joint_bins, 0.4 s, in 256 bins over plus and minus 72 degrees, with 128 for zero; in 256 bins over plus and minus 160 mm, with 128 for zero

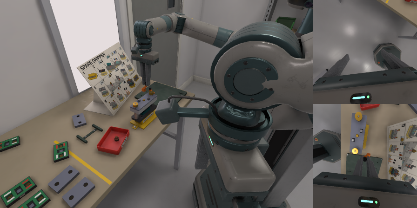R joints 103 40 -92 102 -79 94 8, 597 -209 167, 0 0 -100, 81 -58 0, 14. L joints -14 124 24 113 123 -83 32, 462 429 276, 0 0 -100, 0 -100 0, 128. Torso joints 604. Base. Camera 563 588 604, -2 -81 -59, -100 3 -1

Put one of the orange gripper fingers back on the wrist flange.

131 112 128 117 132 128 133 0 128 128 128 128 128 128 128 255 127 128 128 128
